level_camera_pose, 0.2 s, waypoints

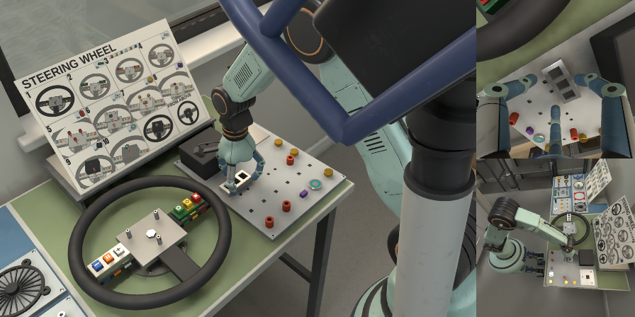R -37 787 779, -1 100 0, 27 0 96, 67, tips 0 -42 147, 36 21 146, -36 21 147. Base. Camera 823, -3 68 74, 100 5 0
R491697445499600500527500596067t500500500i500500500m500500500 B500500500

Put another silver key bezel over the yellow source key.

R490699445499600500527500596068i501501500
